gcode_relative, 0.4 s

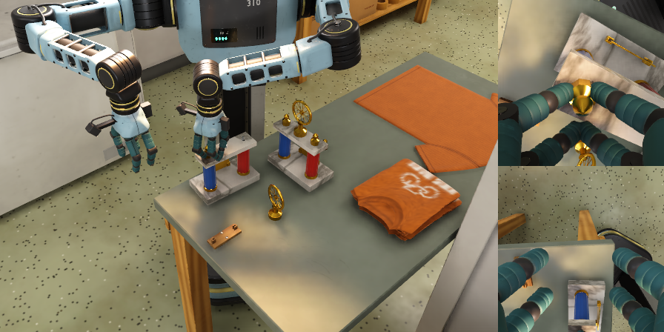R 436 -282 240, 0 0 -100, -87 -49 0, 49, tips 19 -33 131, 19 33 131, -19 32 131, -19 -32 131. L 352 -105 153, 0 0 -100, -82 58 0, 9, tips 20 13 130, 19 -12 130, -19 -4 130, -19 3 131. Base. Camera 1320 -154 985, -73 11 -67, 14 99 0

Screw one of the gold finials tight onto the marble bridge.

T1 G91 G1 X0.0 Y0.3 Z0.1 A0.0 B0.0 C0.0 S49.9
T2 G91 G1 X3.2 Y-3.7 Z0.1 A-0.1 B0.1 C-13.5 S0.0
